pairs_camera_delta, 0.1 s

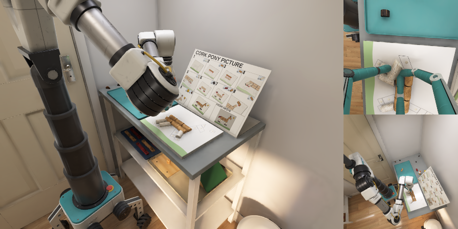R -29 -31 887, -1 87 49, 97 -10 20, 13, tips 0 -29 199, 5 1 200, -4 1 200. Base. Camera 532, 0 -84 -55

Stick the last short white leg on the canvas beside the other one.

position x=+14 y=+34 z=-41 rotation rx=-3.0 ry=+24.1 rz=+15.2 grip=-13 thumb thumb_x=+0 thumb_y=+3 thumb_z=+0 index index_x=-6 index_y=-2 index_z=-2 middle middle_x=+7 middle_y=-3 middle_z=-3
